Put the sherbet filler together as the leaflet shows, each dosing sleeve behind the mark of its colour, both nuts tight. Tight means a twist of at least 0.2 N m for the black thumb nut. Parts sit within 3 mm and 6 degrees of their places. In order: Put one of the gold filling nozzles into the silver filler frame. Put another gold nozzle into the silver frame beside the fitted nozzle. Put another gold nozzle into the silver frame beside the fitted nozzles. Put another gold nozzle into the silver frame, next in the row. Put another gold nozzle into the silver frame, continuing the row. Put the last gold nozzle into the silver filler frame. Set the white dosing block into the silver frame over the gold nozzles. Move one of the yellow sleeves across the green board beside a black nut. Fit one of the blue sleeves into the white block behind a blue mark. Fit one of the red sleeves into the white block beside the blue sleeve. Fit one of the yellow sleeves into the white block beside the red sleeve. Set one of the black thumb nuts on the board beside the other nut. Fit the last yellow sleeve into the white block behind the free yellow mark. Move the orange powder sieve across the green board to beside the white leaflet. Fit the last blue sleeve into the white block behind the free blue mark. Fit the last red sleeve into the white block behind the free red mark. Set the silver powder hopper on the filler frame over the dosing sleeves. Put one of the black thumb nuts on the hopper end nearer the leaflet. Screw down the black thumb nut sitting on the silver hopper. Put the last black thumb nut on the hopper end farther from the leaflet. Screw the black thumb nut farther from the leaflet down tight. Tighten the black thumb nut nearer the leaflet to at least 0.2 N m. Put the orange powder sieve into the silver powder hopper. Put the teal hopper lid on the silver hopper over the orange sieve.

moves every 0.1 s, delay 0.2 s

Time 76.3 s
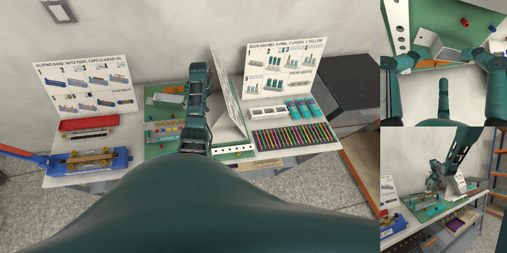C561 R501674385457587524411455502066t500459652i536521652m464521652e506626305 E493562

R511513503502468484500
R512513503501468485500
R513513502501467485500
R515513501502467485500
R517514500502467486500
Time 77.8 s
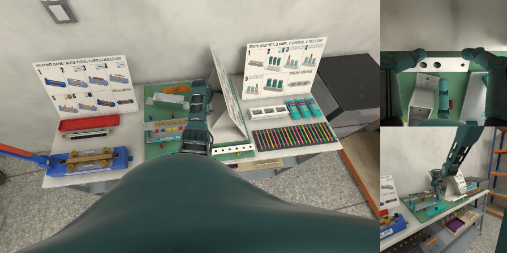C561 R519695386500600500462500407066t500459652i536521652m464521652e507626305 E493562

R496508501
R496510501
R497509500
R497506499t500504499i495497499m504497499
R496502499t500502500i498499500m501499500
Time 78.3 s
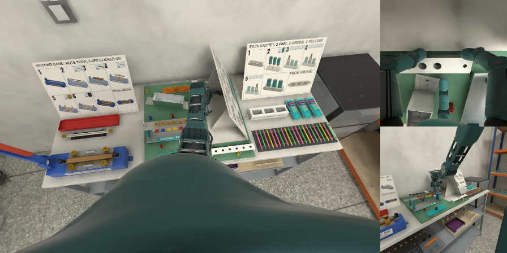C561 R517698386500600500462500407066t500459652i536521652m464521652e506626305 E493562

R495500500t500504500i496497500m504498500
R494500500t500511498i487493497m513493497
R496501500t500518494i478487492m522487492
Rt500499501i502501501m498501501
R499502499t500494502i509505503
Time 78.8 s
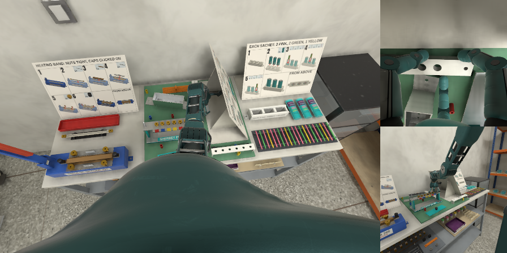C561 R515699386500600500462500407049t500466652i528516651m472516651e505626306 E493562

R500501500t500488504i512507504m492505503
Rt500492502i507504502
Ri502501500m498501500
Rt500501499i499499499m501500499
Rt500503499m501499500
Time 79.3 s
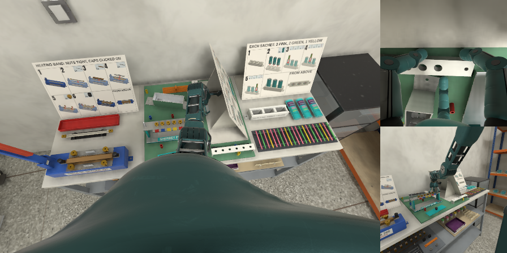C561 R515699386500600500462500407062t500460653i534520653m467519653e505626306 E493562

R500500499500501500500
R501501497500503500500
R502502495500505499500t500501500
R502502497
R500502499
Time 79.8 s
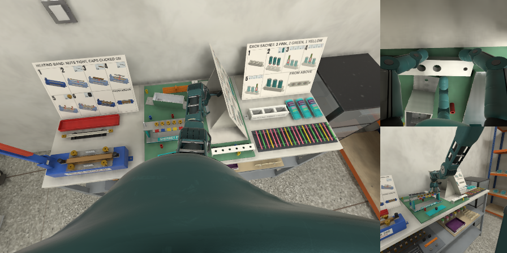C561 R515699385500600500460500409059t500462653i533519652m467519653e505626305 E493562

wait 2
Rt500501500i499500500m502499500
Rt500507500i494497500m506496500
Rt500512500i490494500m511494500
Rt500512500i490494500m508495500
Rt500501499i499499499m503498498
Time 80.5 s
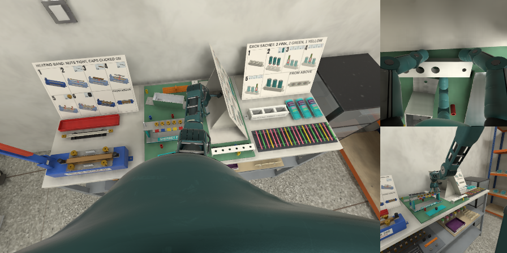C561 R516700385501600501458501409056t500463653i532518652m469518653e505626305 E493562

Rt500506497i491495496m514492494
Rt500513493i483490491m524486488
Rt500518492i478488489m527484486
Rt500515493i480489490
R500499500t500514495i482489491m529484487
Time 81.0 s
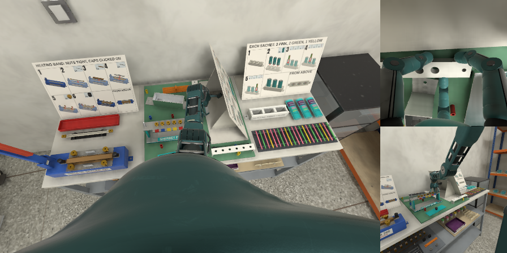C561 R516700385500600500458500409043t500472651i525514651m471517653e505626305 E493562

hold
hold
hold
R500491500
R499482500500501501500
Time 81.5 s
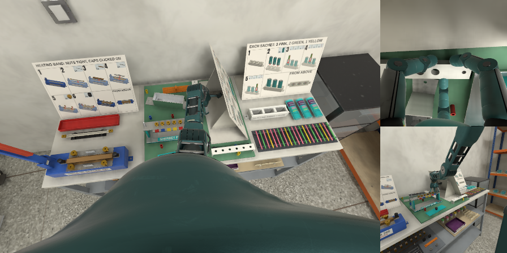C561 R516700385500600500458500409035t500479649i518510649m469518653e505626305 E493562

R493474498499505504500
R485472496497510508500
R479469497496517514500
R477469500495522518500
R477469504495524521500t500506497
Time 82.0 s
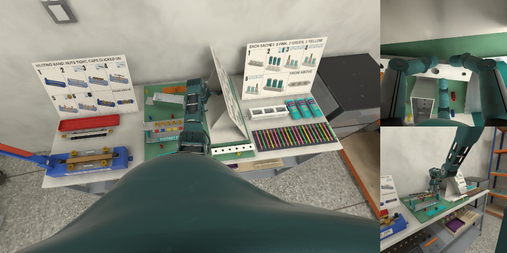C561 R513691384495600499452496413032t500482648i517510648m468518653e504627303 E493562

R478471507495524521500i487493493
R478471510495524522500
R476470511495524522500
R477471511495524522500
R478472510495524522500
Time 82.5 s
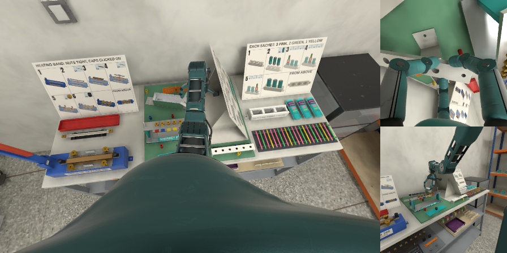C561 R500676386460592499427468440032t500483648i516509648m468519654e506622310 E493562

R479472510495524522500
R479471509495524521500
R480472508495524520500
R481474506495525519500
R485477504493527519500
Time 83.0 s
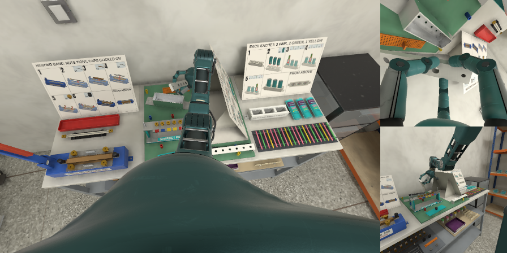C561 R487660392431571516428435477032t500483648i516509648m468519654e508618313 E493562

R490482501492528518500
R496488500491529516500
R499492499490530515500
R502494499489530514500
R503496499489530514500
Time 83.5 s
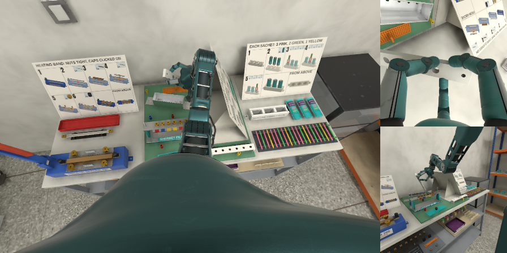C561 R481650394426552544450415517032t500483648i516509648m468519654e508622309 E493562

R503496499489529514500
R503496498489530514500
R503496498489530514500
R503496498489530514500
R503497498488530514500
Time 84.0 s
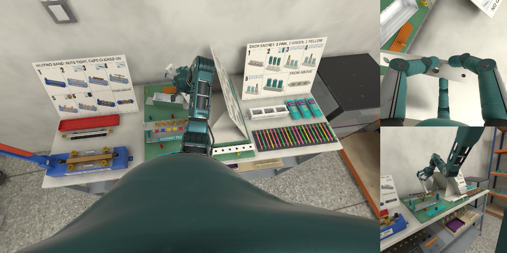C561 R482647394445547569491415551031t500483648i516509648m468519654e507628302 E493562

R504498498489530514500
R504500498490529514500
R504501498490530515500
R504502497490530515500
R505503497491531515500
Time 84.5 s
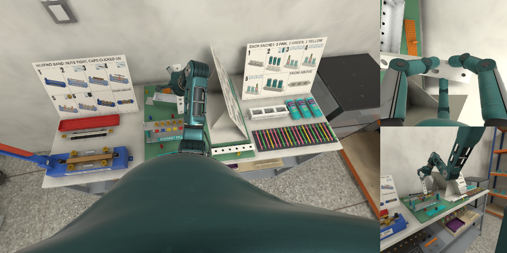C561 R485646394474553581541430558031t500484648i516509648m468519654e504632298 E493562

R504504497491530515500
R504504497491531515500
R505504496491531515500
R505503494490530515500
R506502490488528516500
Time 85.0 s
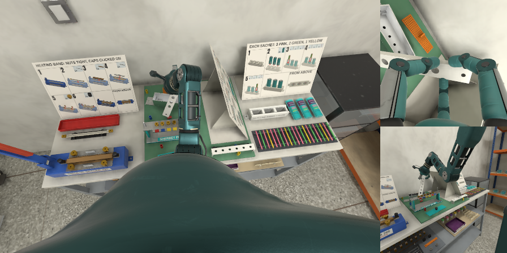C561 R488648392503563577583455534031t500484648i516509648m468519654e501634295 E493562

R506500486486526516500
R508501480483523516500
R510501476481520515500
R511502472480518515500
R511502469479517514500
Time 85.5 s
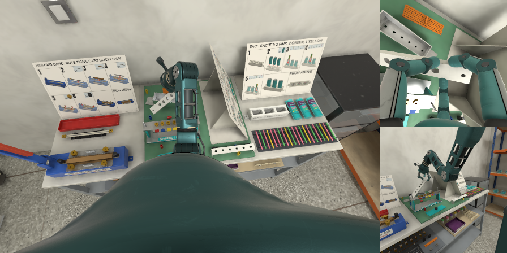C561 R491650386516582555599484495031t500484648i516509648m468519654e501633296 E493562

R512506465478516513500
R514510463478514511500t500501500
R515517465480511509500
R496497509505497498500i482489490
Rm520489489
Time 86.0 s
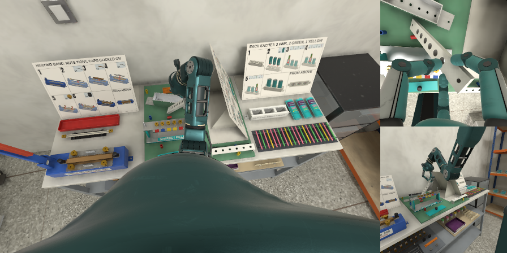C561 R497653368506598517595500469025t500488645i521512651m477513652e506632298 E493562

hold
Ri479488488
R500500500
R501501498499500500500
R503502492496502502500
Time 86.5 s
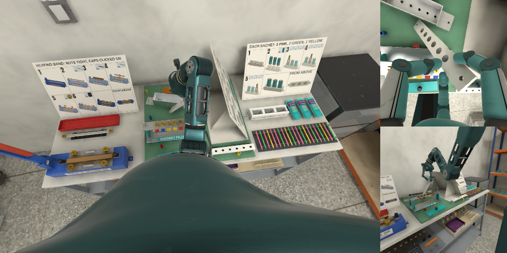C561 R497652371507597521596499471025t500488646i524514652m479512651e506631298 E493562

R505504485493504503500
R508508479489505505500
R509513476487505505500
R508518480489505504500
R505520488493503503500
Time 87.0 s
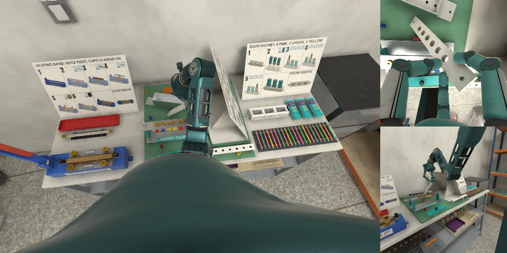C561 R498654365504599512594500467025t500488646i524514652m480512651e507632297 E493562

R502518495
R500514498
R499507500499500500500
hold
R500500501500500500500
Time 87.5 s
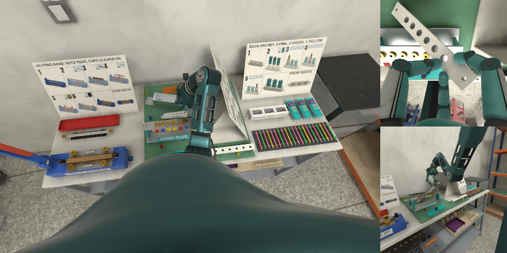C561 R501663359500600501593500463025t500488646i524514652m480511650e508634293 E493562

hold
hold
hold
hold
hold
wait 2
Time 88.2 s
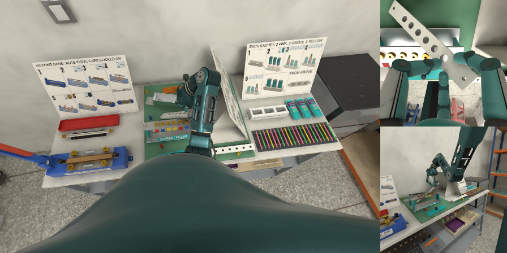C561 R501664359500600501593500463025t500488646i524514652m480511650e508634293 E493562

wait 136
R499500500501500500500
R499500501502500500500
R498500502502500499500
R498500502503500499500
R498500502503500499500
R499501501504500499500
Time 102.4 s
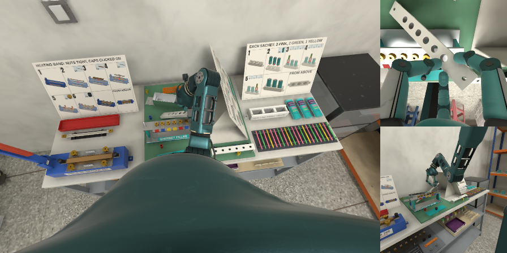C561 R500664360501600503593500463025t500488646i524514652m480512650e508635293 E493562

R498501502504500499500
R498501502504500499500
R498501502504500499500
R498502501504500499500
R498502501504500499500
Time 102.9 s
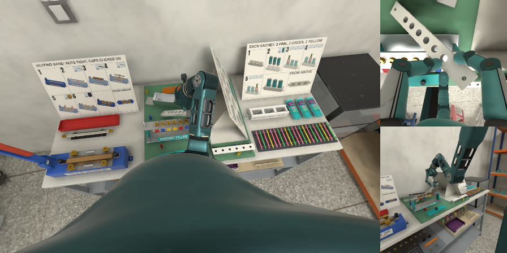C561 R499664361502600509593502463025t500488646i524514652m480512650e507636291 E493562

R499503501504500499500
R500503501503500499500
R500503501503500499500
R499503501503500499500
R499503500503500499500
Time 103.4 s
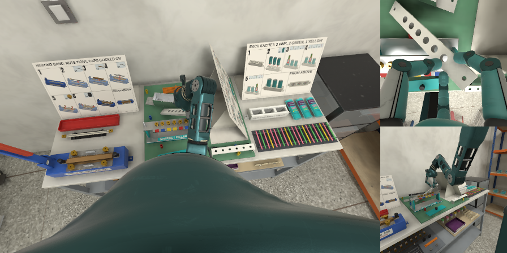C561 R499665362503599515593502464025t500488646i524514652m480512650e506638287 E493562

R500502500503500499500
hold
hold
hold
hold
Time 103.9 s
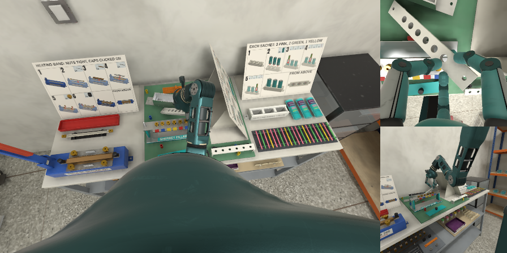C561 R499667362505598520593503464025t500488646i524514652m480511650e506639285 E493562

R500500500
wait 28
R500500500501500501500
R500501500
R501503500501500501500
R501504500501500502500
R500504500501500502500
R500503500501500502500
